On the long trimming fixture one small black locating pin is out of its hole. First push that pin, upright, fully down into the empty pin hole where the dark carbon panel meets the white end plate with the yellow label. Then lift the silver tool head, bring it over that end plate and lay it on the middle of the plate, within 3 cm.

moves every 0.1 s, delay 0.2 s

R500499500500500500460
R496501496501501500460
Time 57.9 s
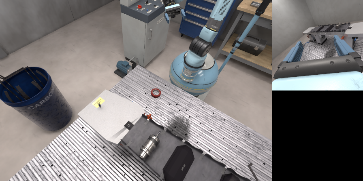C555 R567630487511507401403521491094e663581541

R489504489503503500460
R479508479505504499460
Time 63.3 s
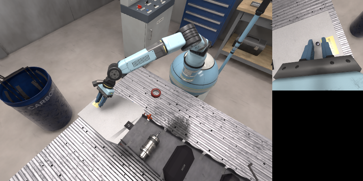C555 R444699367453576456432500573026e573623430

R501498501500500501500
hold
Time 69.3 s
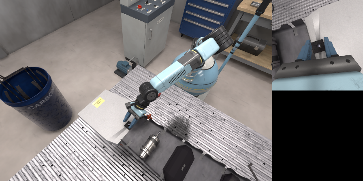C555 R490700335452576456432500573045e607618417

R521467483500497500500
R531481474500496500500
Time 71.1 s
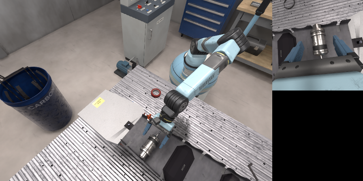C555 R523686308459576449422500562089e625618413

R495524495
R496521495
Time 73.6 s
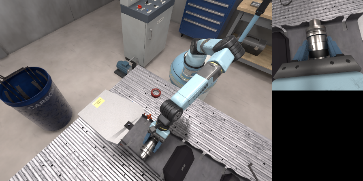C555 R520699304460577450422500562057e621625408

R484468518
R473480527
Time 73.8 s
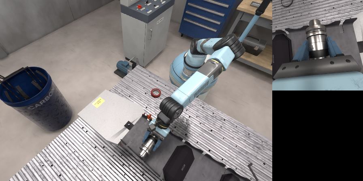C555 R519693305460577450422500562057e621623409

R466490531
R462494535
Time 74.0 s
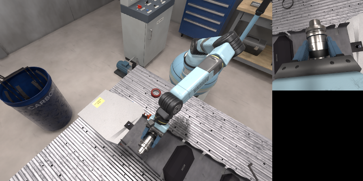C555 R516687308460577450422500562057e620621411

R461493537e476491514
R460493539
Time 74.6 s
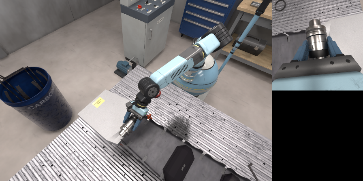C555 R491686329460577450422500562057e604615420

R460494538
R460494537
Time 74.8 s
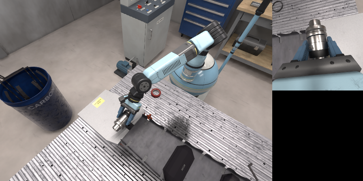C555 R482686337460576450422500562057e598615423

R463494537
R468498532
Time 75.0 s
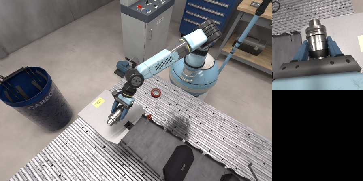C555 R474687344460576450422500562057e592614426

R474503525
R485513515
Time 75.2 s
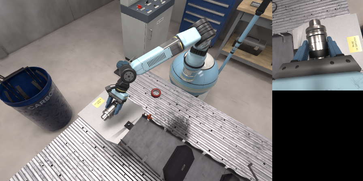C555 R465687351460577450422500562057e586615429

R494520509
R500519504
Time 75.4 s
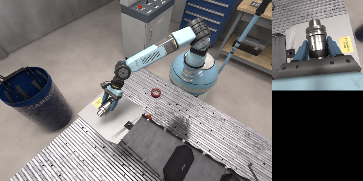C555 R459688357460576449422500562057e581616431

R501513503
R502506502
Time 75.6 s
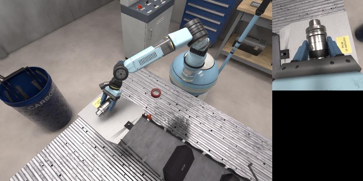C555 R457694358460576450422500562057e579617432

R502503502
R501500502e500503497
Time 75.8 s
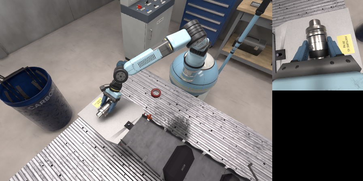C555 R457698359460576450422500562057e578618431

R501499502e500503497
R502498501499500501500e500501499
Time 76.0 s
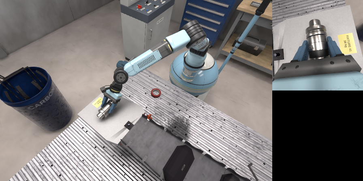C555 R457701358460576450422500562057e577619431

Re499500501
R502498501
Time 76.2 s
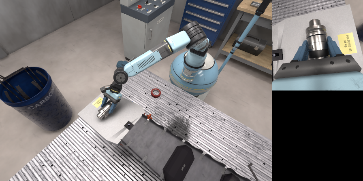C555 R457701359460576450422500562057e577620430

hold
hold
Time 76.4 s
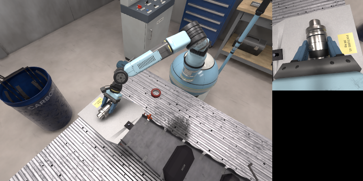C555 R457701359460576449422500562057e578620430

R501501500500500500534
R501500500
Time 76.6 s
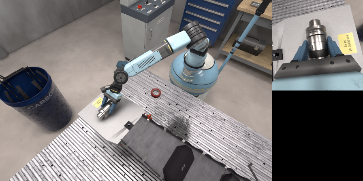C555 R457701359459576449422500562057e578620430

hold
hold
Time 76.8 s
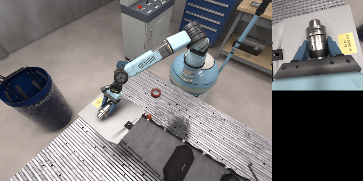C555 R457701359459576449422500562057e578620430

hold
hold
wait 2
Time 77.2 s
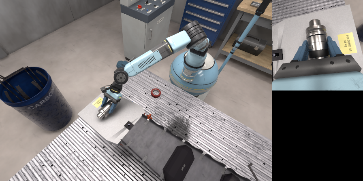C555 R457701359459576449422500562057e578620430

hold
hold
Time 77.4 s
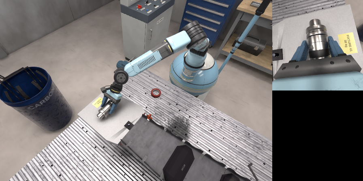C555 R457701359459576449422500562067e578620430

hold
hold
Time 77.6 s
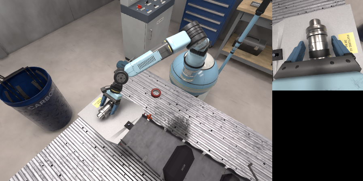C555 R457701359459576449422500562085e578620430

R501489502
R503479504
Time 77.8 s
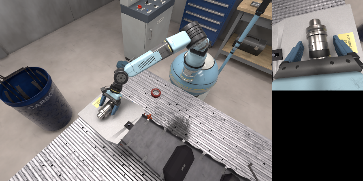C555 R457701359459576449422500562091e578620430

R506469507
R508466511
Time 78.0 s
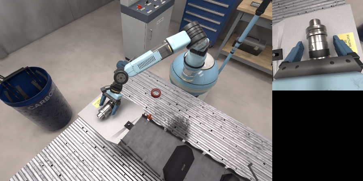C555 R457700359459576449422500562091e578619430

R514463518
R519464524
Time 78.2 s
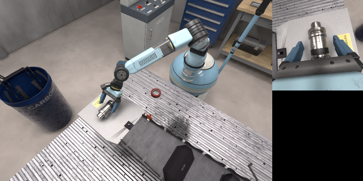C555 R458695360459576449422500562091e580617432

R523465528
R522468528
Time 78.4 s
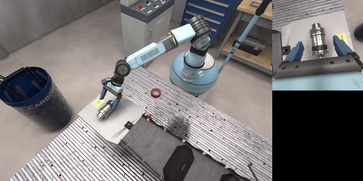C555 R461687363459576449422500562091e583612435

R519473523
R513481516
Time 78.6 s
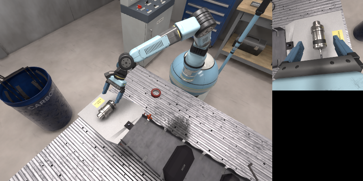C555 R465680369459576449422500562091e589605439

R507490509
R503496504
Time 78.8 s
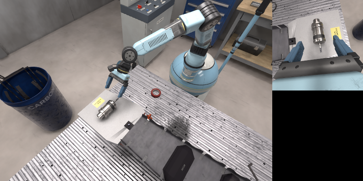C555 R470674374459576449422500562091e593600444

hold
hold
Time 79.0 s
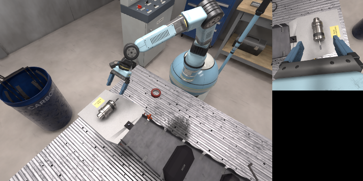C555 R471672376459576449422500562091e595598446

hold
hold
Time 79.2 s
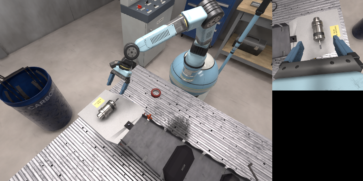C555 R471672376459576449422500562091e595598446

hold
hold
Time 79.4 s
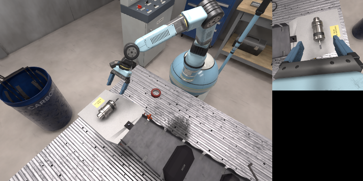C555 R471672376459576449422500562091e595598446

hold
hold
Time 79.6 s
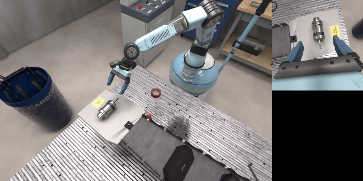C555 R471672376459576449422500562091e595598446

hold
hold
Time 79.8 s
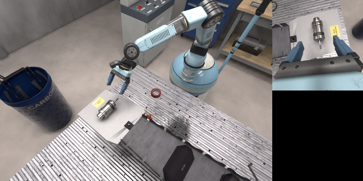C555 R471672376459576449422500562091e595598446

hold
hold
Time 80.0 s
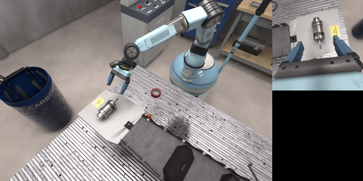C555 R471672376459576449422500562091e595598446

hold
hold
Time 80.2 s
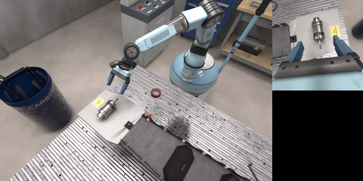C555 R471672376459576449422500562091e595598446

hold
hold
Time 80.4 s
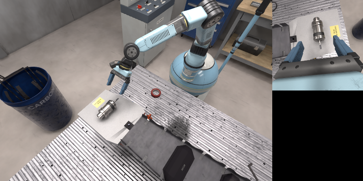C555 R471672376459576449422500562091e595598446

done
